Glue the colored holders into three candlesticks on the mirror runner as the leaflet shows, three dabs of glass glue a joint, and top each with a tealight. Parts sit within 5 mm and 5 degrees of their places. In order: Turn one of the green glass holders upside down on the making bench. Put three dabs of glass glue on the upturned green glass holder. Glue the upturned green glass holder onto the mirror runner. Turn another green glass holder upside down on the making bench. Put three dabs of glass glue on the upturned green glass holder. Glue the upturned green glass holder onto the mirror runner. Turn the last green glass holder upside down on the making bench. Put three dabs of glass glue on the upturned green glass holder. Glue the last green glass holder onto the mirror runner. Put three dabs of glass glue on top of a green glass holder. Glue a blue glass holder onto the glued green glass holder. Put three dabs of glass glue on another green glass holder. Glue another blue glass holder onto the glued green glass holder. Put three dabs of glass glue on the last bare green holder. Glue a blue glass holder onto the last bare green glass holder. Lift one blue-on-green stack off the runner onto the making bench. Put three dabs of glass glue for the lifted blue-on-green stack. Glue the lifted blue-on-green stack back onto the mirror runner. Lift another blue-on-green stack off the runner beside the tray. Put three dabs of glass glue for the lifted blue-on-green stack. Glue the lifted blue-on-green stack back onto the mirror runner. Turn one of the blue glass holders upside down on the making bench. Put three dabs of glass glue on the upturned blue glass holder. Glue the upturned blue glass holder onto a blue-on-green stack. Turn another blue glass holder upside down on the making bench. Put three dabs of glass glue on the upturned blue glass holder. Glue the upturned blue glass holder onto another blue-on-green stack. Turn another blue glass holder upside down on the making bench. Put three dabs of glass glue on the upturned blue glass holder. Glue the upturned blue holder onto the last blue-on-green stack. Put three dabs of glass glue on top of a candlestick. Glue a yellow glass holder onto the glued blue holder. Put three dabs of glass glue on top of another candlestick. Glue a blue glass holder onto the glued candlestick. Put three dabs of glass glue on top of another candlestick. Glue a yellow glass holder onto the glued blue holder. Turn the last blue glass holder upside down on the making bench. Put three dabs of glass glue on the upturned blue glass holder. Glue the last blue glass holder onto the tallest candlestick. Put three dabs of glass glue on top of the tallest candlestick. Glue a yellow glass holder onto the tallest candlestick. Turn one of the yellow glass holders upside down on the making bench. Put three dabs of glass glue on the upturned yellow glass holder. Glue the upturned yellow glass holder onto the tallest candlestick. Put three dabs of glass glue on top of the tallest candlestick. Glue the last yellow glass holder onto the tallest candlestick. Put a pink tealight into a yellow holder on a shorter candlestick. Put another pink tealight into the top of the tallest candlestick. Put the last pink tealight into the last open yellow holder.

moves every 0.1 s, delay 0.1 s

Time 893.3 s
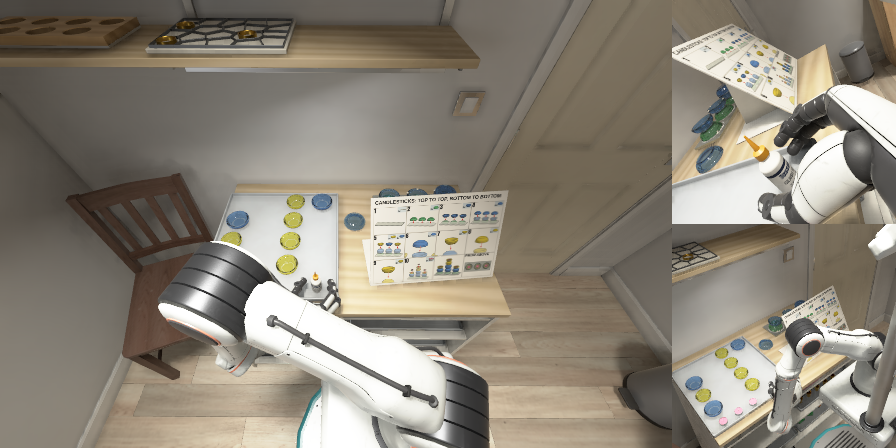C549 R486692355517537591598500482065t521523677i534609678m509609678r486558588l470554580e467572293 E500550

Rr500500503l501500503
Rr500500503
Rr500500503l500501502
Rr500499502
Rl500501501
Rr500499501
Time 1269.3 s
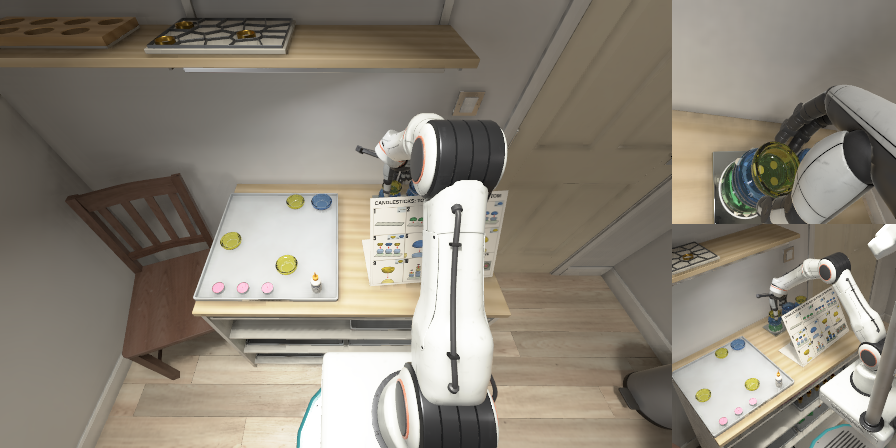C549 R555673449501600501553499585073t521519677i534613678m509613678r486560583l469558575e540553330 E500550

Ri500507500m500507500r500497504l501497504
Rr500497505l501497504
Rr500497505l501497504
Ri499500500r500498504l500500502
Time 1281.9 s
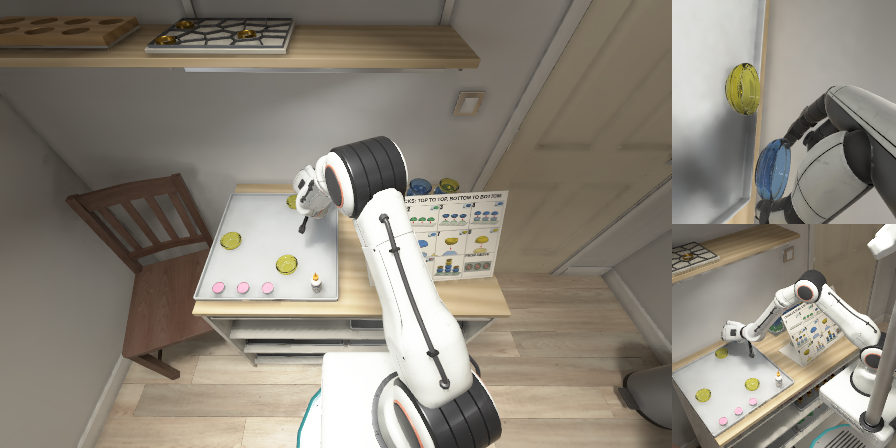C549 R486682453545566560427489567053t522515676i522616678m509564589r486560580l469560572e511562332 E500550

R503490509512510508500
R503491508512509509500
R503490507511509509500
R504490506511510510500
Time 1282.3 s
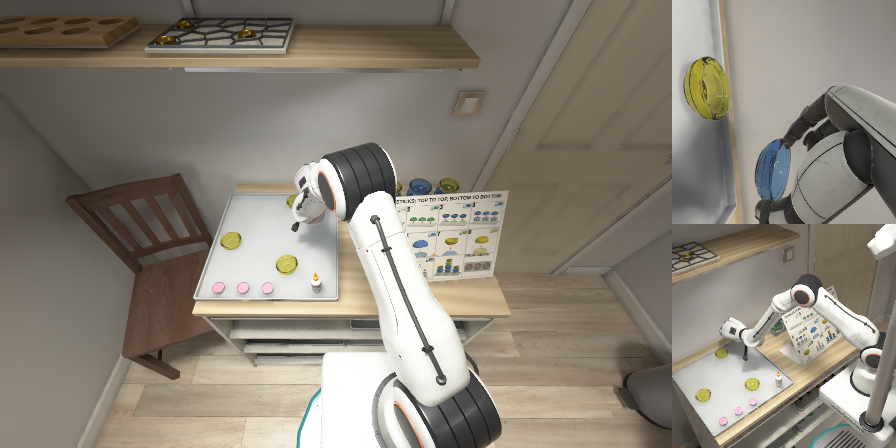C549 R487678458546561564440468573053t522515676i522616678m509564589r486560580l469560572e509566334 E500550

R504490505510510510500
R505492504509510510500
R505491504509510512500
R505492502508510512500
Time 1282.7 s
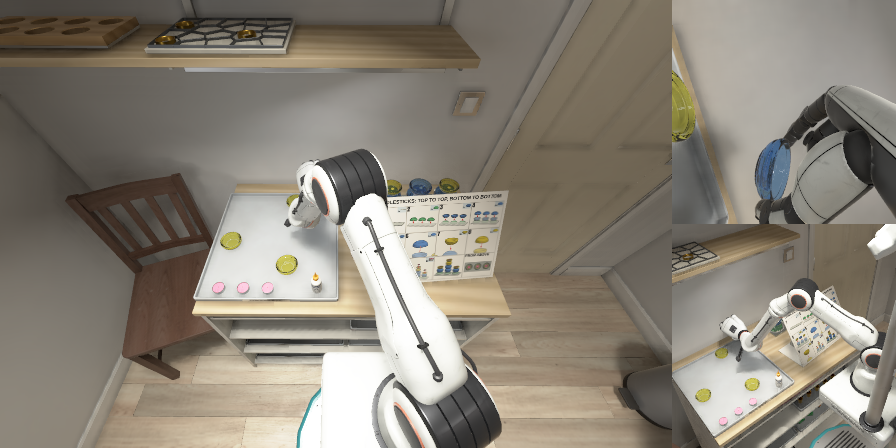C549 R488675461546559566458449575053t522515676i522616678m509564589r486560580l469560572e506570335 E500550

R505493502507510512500
R506493503507510512500
R507494503506510513500
R506494502505510513500
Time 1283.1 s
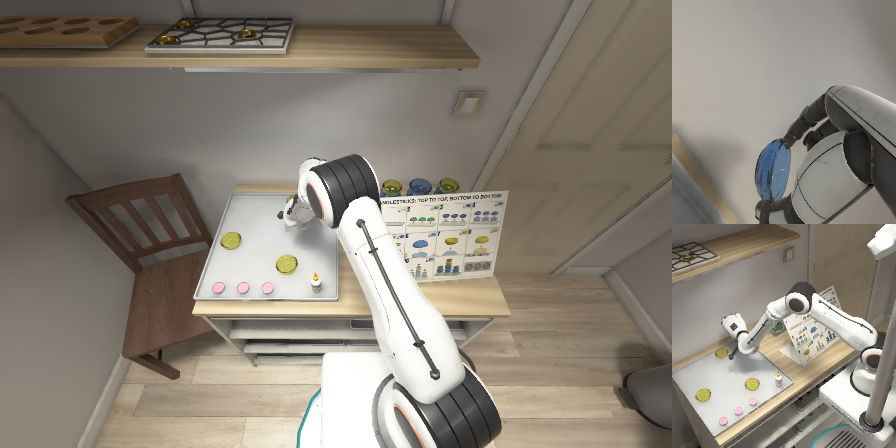C549 R490672462545561566481435573053t522515676i522616678m509564589r486560580l469560572e504573336 E500550

R505494501505510513500
R505495501505509513500
R505497501504509514500
R505497502504509514500
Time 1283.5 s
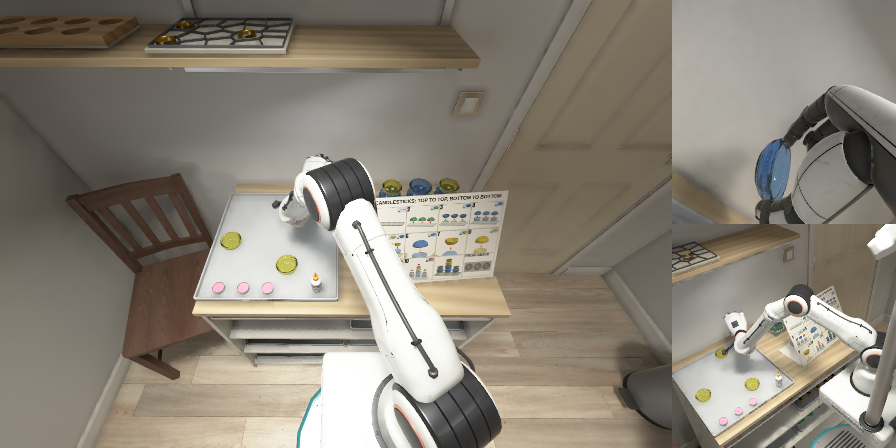C549 R492671463541565564506428569053t521515676i522616678m509564589r486560580l469560572e502575337 E500550

R504497502504509514500
R504498502503510514500
R504498501503510514500
R504498500503509514500
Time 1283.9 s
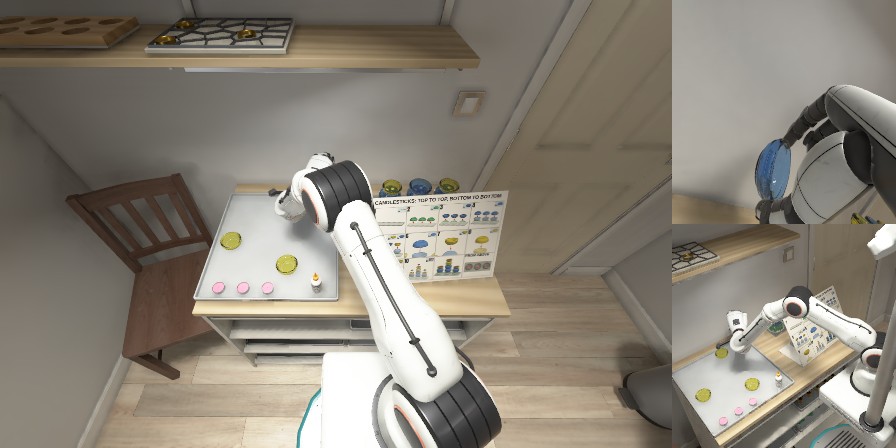C549 R494671465535570562531429563053t521515676i522616678m509564589r486560580l469560572e501577337 E500550

R504498500504509514500
R504498501504509514500
R503499501503509514500
R503499500503510514500
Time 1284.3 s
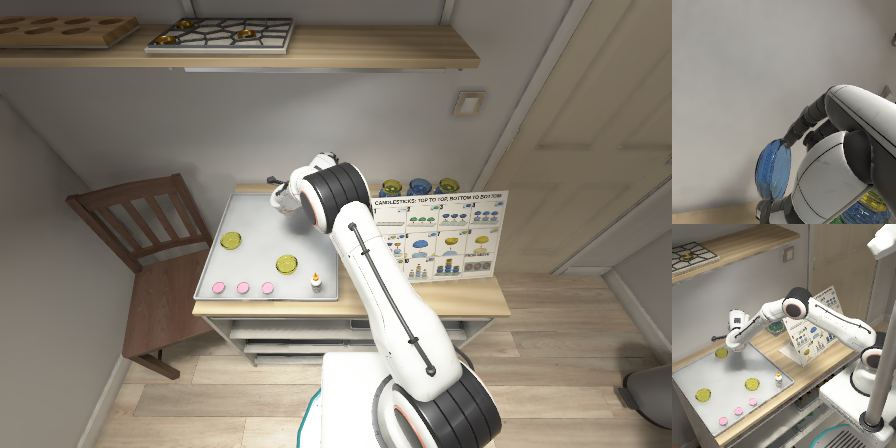C549 R494671465528573562554435553053t521515676i522616678m509564589r486560580l469560572e501578337 E500550

R503500499503510514500
R503499500503509514500
R504499500504510514500
R505499499504510514500
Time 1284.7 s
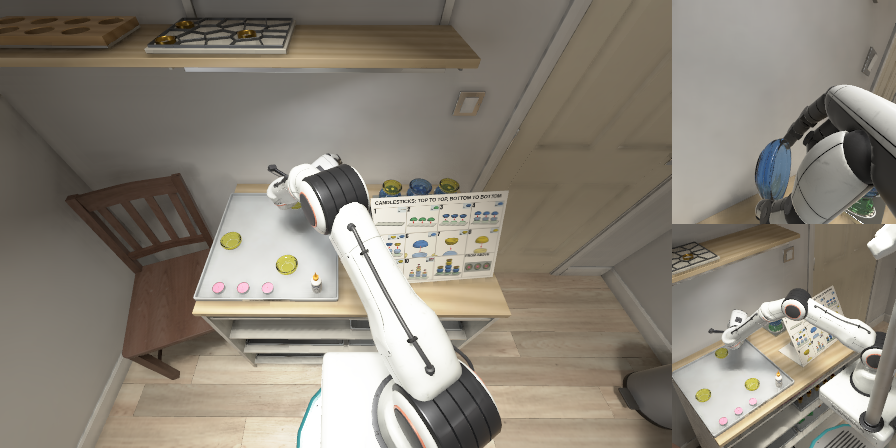C549 R495672466520576562574447541053t521515676i522616678m509564589r486560580l469560572e500579338 E500550

R505500498504510512500
R506500498504511512500
R506501497504511512500
R507500497504512512500
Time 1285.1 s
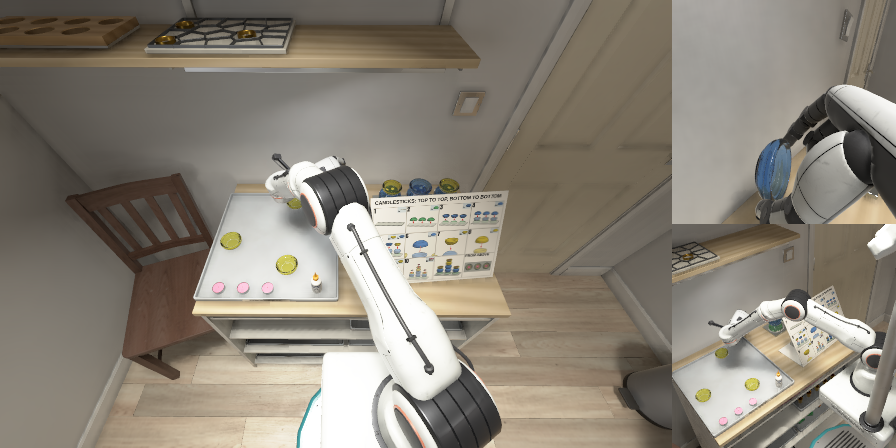C549 R496673466515575564589461524053t521515676i522616678m509564589r486560580l469560572e500581339 E500550

R508500496504512511500
R510502494504513510500
R512503493504513509500
R514503492504514509500
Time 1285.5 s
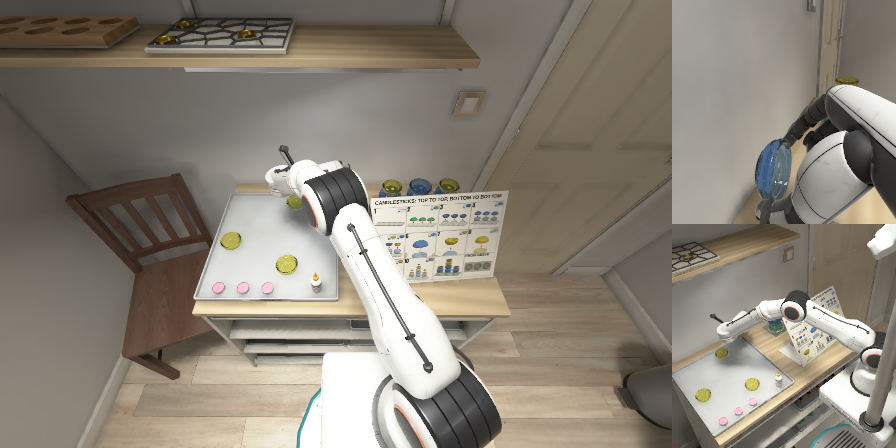C549 R499674464515573567597476505053t521515676i522616678m509564589r486560580l469560572e501583340 E500550

R515503490504515508500
R516504488504515507500t502514499m500500499
R517505486504516505500
R518505485504517504500
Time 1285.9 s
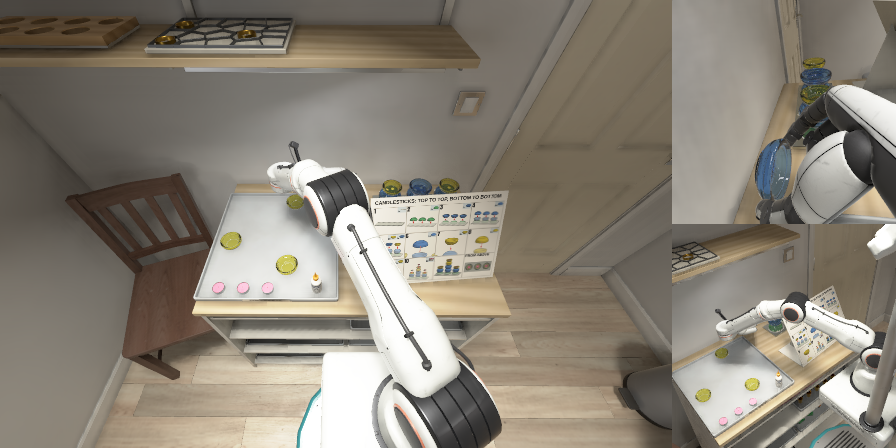C549 R506676461521571568598489482053t521515676i522616678m509564589r486560580l469560572e501585341 E500550

R519505484504516503500
R520505481504516502500
R520506478503517502500
R518506477503517501500
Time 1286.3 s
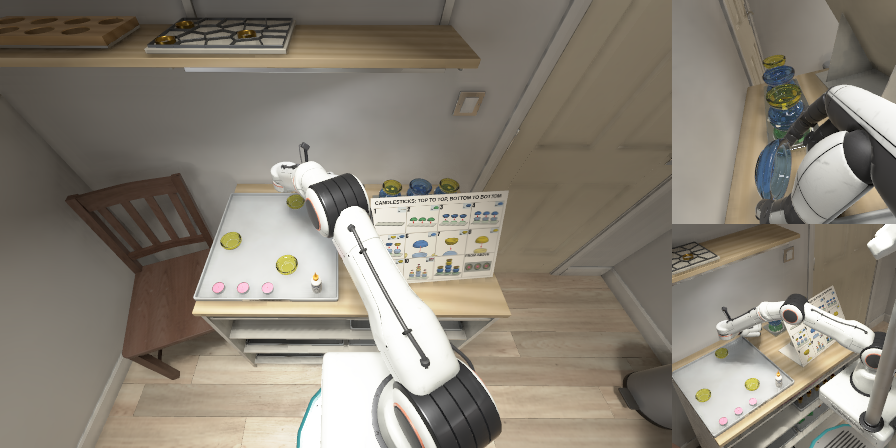C549 R514678453534568565590496457053t521515676i522616678m509564589r486560580l469560572e502588343 E500550

R518505477503517500500
R518505476503518499500
R517506476503517498500
R514509478503514498500
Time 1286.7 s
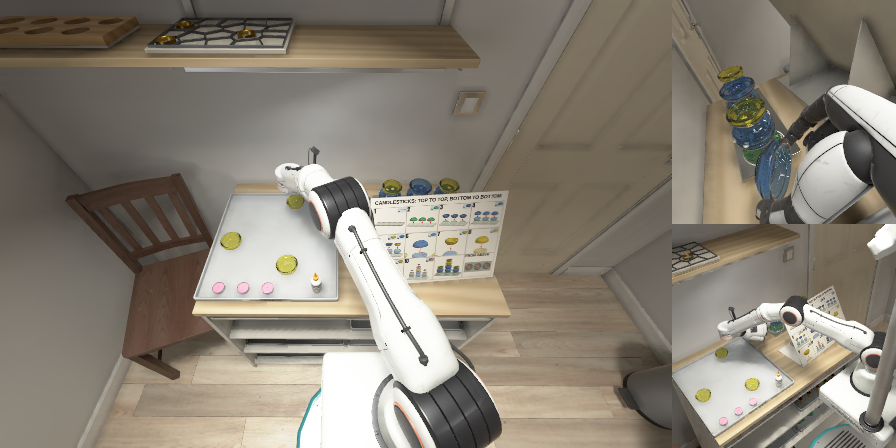C549 R523681443549565558577499436053t521515676i522616678m509564589r486560580l469560572e503592344 E500550

R510510484503510497500
R507513489503507496500
R503514494504504496500
R501513497504501496500
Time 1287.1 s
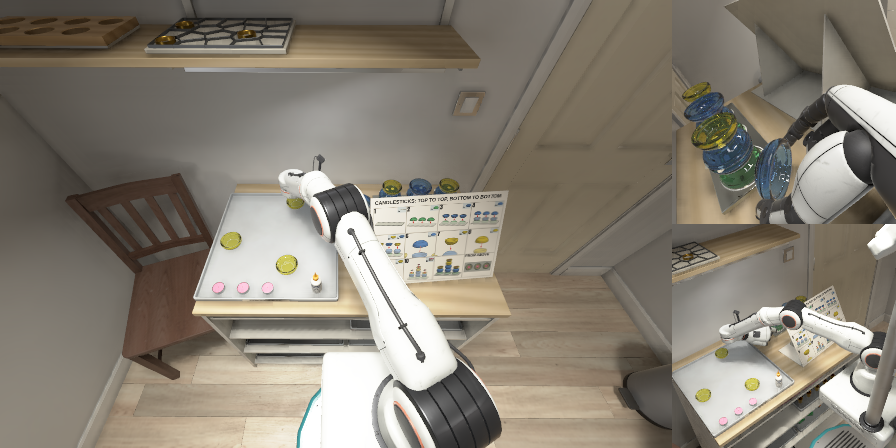C549 R527686436561560552565500424053t521516676i522616678m509564589r486560580l469560572e503598346 E500550

R500509498503500497500
R501505498502500498500
R501502499
hold
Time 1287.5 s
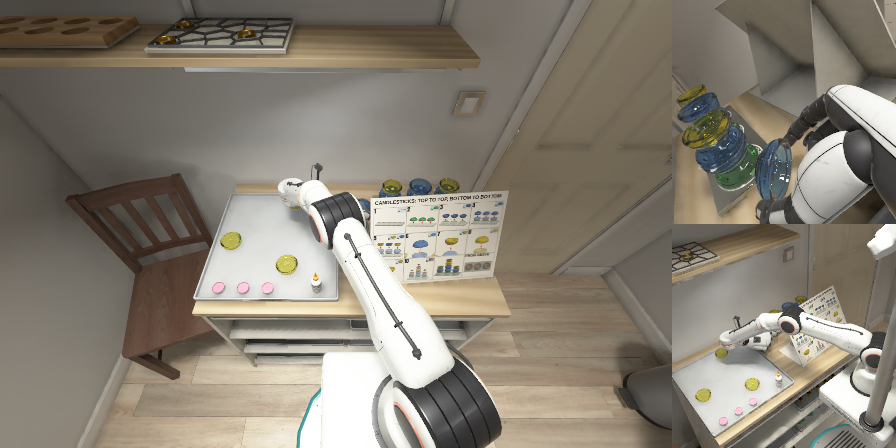C549 R528690435564555554564500423053t521516676i522616678m509564589r486560580l469560572e502604346 E500550

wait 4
R501498499
hold
hold
hold
R502499499
R503501500
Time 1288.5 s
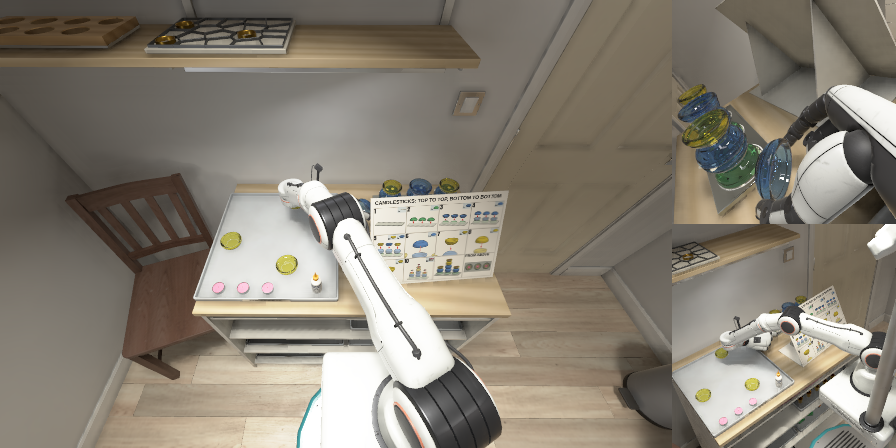C549 R528690436564555554564500423053t521516676i522616678m509564589r486560580l469560572e502604346 E500550

R502503500500500499500
R500504499
R499503498
R498501497
